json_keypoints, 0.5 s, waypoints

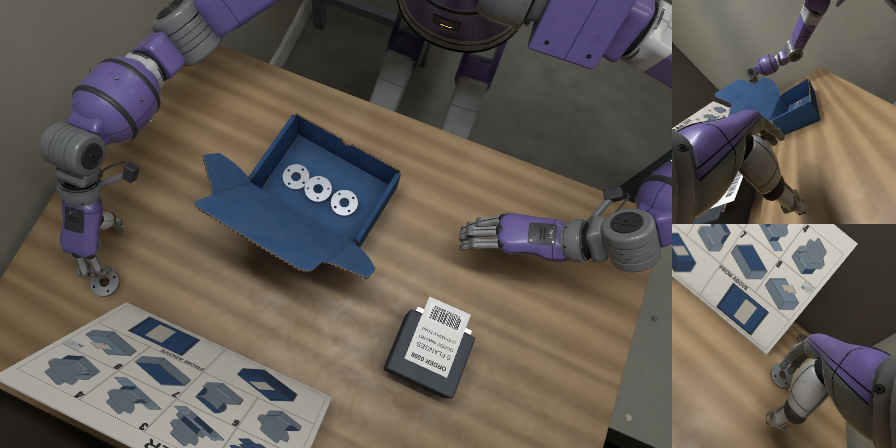R 654 -413 862, 0 1 -100, 99 12 0, 63, tips 15 7 125, 24 86 125, 6 86 125, -10 40 66. L 389 217 902, 5 -26 -97, -18 95 -26, 89, tips 15 5 124, 21 -99 125, 4 -99 125, -13 -99 122. Base. Camera 715 64 1792, -27 -12 -96, -38 92 -1
{"right": {"points": [653.8, -414.1, 982.3, 612.2, -417.6, 862.3, 695.0, -407.6, 862.4], "thumb": [14.7, 7.4, 124.6], "index": [24.1, 85.6, 125.1], "middle": [6.4, 86.0, 125.1], "ring": [-10.0, 40.2, 65.7]}, "left": {"points": [383.5, 248.0, 1018.2, 379.5, 269.0, 888.1, 399.3, 165.4, 916.6], "thumb": [14.7, 5.2, 124.1], "index": [21.0, -99.0, 125.4], "middle": [3.7, -99.1, 125.3], "ring": [-12.9, -99.4, 121.6]}, "base": [0.0, 0.0, 0.000]}

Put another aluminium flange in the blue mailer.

{"right": {"points": [706.3, -413.5, 953.5, 666.3, -409.8, 833.0, 749.2, -417.1, 834.0], "thumb": [14.7, 7.2, 124.6], "index": [24.0, 85.0, 125.1], "middle": [6.4, 86.1, 125.1], "ring": [-10.0, 40.2, 65.8]}, "left": {"points": [383.6, 248.1, 1018.1, 379.5, 268.9, 888.0, 399.3, 165.5, 916.6], "thumb": [14.7, 5.5, 124.1], "index": [20.9, -98.3, 124.9], "middle": [3.7, -98.7, 125.1], "ring": [-12.9, -99.6, 121.6]}, "base": [-0.1, 0.2, 0.000]}
